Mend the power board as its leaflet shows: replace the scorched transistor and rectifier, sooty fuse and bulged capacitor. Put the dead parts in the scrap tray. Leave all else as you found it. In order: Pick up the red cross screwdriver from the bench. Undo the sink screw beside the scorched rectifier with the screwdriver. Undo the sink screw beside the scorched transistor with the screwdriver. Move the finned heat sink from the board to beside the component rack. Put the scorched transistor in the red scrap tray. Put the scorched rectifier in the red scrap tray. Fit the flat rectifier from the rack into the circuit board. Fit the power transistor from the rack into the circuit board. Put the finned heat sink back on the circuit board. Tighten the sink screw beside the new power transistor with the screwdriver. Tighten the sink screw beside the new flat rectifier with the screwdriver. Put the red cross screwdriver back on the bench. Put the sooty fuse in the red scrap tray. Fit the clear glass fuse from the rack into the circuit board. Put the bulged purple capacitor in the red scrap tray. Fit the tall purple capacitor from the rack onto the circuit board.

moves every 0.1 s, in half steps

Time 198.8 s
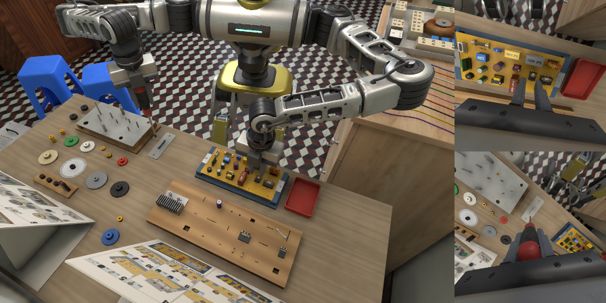C551 R439624396500600500592500540029e390587445 L518659359500600500590500456018e587586362

L514532503
L506516503
L502504500
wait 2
L500504500
L498508500
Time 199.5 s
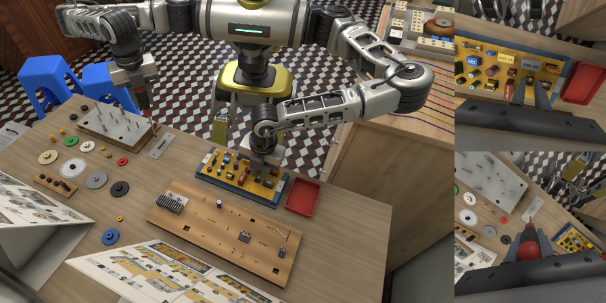C551 R439624396500600500592500540029e390587445 L519662359500600500590500456018e588588362

L496508500
L496508500
L498508500
L498508500
hold
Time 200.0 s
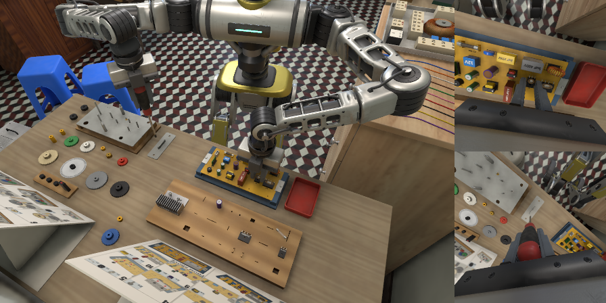C551 R439624396500600500592500540029e390587445 L518664359500600500590500456018e587590362

hold
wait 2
L502500500498500500500
hold
hold
L500502500
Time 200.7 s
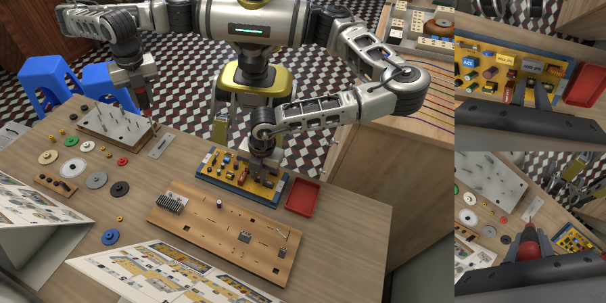C551 R439624396500600500592500540029e390587445 L518664359500600500590500456018e587590362

L500504500
L500504500
L500504498
L502506498
hold
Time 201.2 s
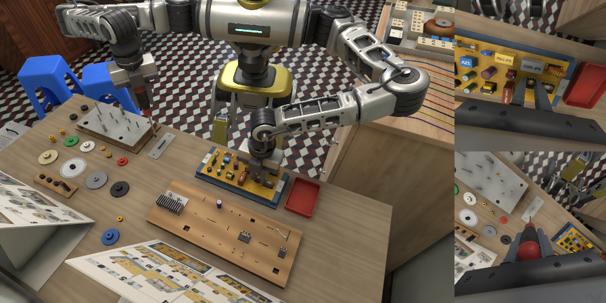C551 R439624396500600500592500540029e390587445 L518665359500600499590500456018e587590362

hold
hold
L500500500500500500482
hold
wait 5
L500498502
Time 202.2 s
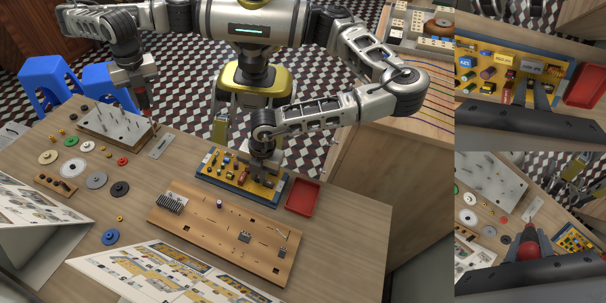C551 R439624396500600500592500540029e390587445 L518666359500600499590500456015e587590362

L500496502
L500494500
L500494500
L500494500
L500494500
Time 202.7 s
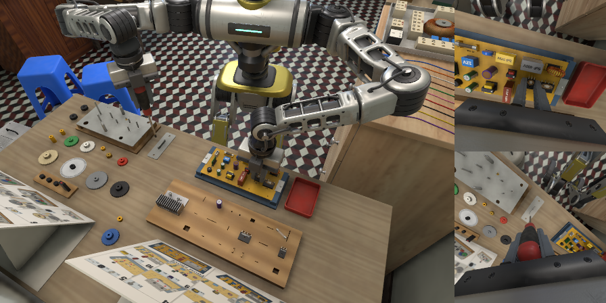C551 R439624396500600500592500540029e390587445 L518664359500600500590500456015e588590362

L500494500
L500492500
L500492500
hold
hold
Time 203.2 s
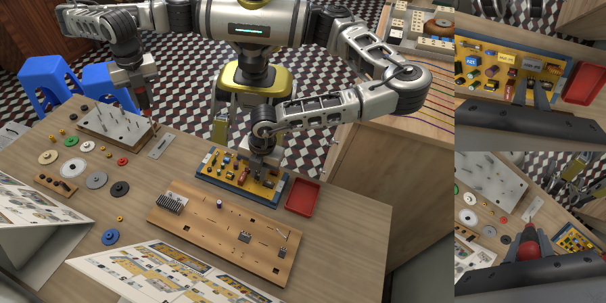C551 R439624396500600500592500540029e390587445 L518663359500600499590500456015e588589362

hold
L505494494
L513486489
L524486482
L532490477502500500500
L539494474
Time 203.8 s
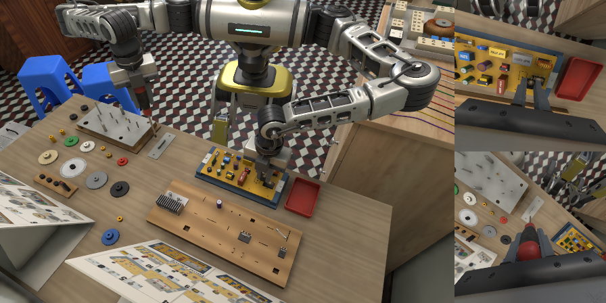C551 R439624396500600500592500540029e390587445 L523660356500600500590500456015e593588363

L543500472
L543502470
L543502470e531494513
L543502472
L541502470
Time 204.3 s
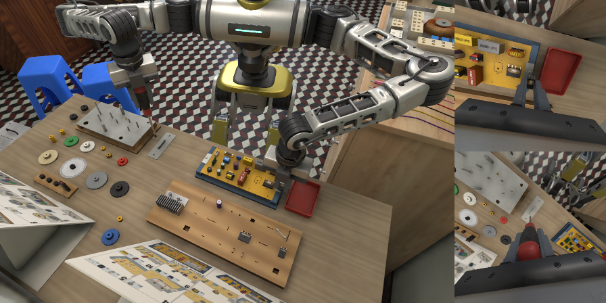C551 R439624396500600500592500540029e390587445 L534660348500600500590500456015e602588367

L541502470
L541502470
L539508472
L532518477
L526530485
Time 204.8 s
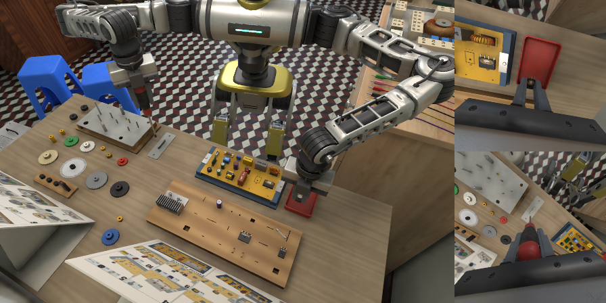C551 R439624396500600500592500540029e390587445 L545662340500600500590500456015e608589370

L519538490
L513536493
L508528497
L504516500
hold
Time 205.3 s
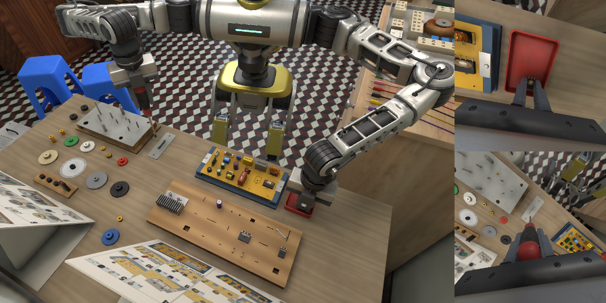C551 R439624396500600500592500540029e390587445 L548670339500600500590500456015e609593371

hold
L500502500500500500514
L500502500500500500506
hold
hold
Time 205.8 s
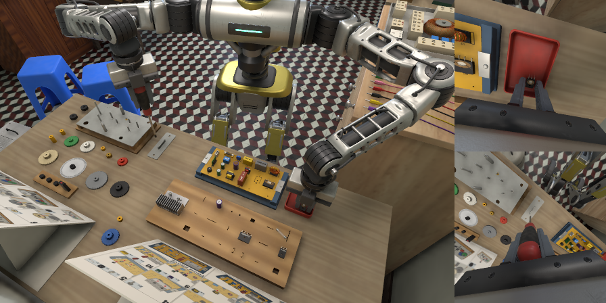C551 R439624396500600500592500540029e390587445 L548670339500600500590500456021e609593371

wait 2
L500494500
L500488500
L500482500e502486500
L500478500
L500480500
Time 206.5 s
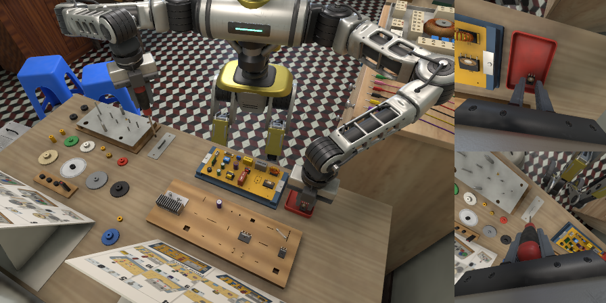C551 R439624396500600500592500540029e390586445 L548667338500600500590500456021e609590371

L500488500
L500494500
hold
hold
Re500510498 L496490504500500500513e502504502
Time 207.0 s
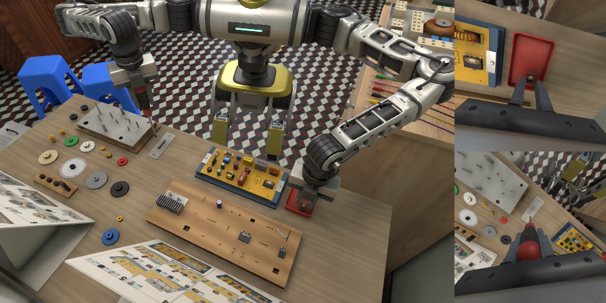C551 R439624396500600500592500540029e390587445 L548665339500600500590500456021e609590371

L491482509
L482478514
L472478519
L463488526
L461494528
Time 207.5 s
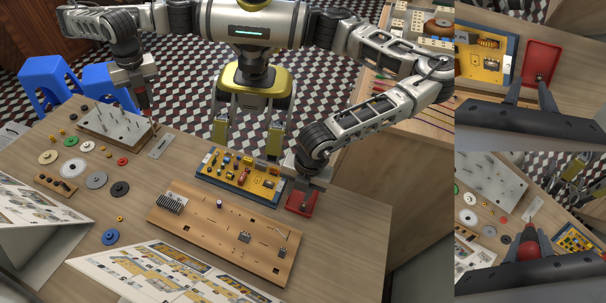C551 R439624396500600500592500540029e390588445 L542660343500600500590500456034e607589370

L461498530
L461500530
L461502528
L461502526
L461506526
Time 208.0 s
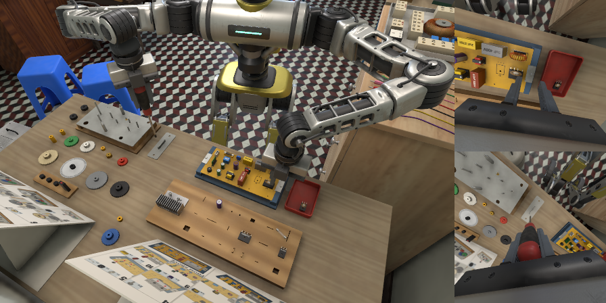C551 R439624396500600500592500540029e390588445 L533660350500600500590500456034e600589366

L464512522e469500487
L474516515
L485518511
L493512505
hold
